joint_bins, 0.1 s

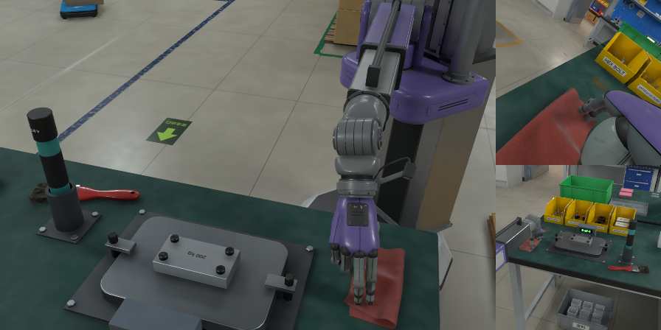R joints -43 89 188 13 -54 -11, 578 564 816, -9 6 -99, 61 79 -1, 93, tips 15 -9 123, 24 103 119, 6 101 123, -8 32 78, -18 32 70. Torso joints 526. Camera 1022 979 1425, -39 -73 -56, -89 46 1

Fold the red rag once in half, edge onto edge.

128 128 129 128 128 128 255 128 128 128 128 128 128 128 128 128 128 128 128 128 128 128 128
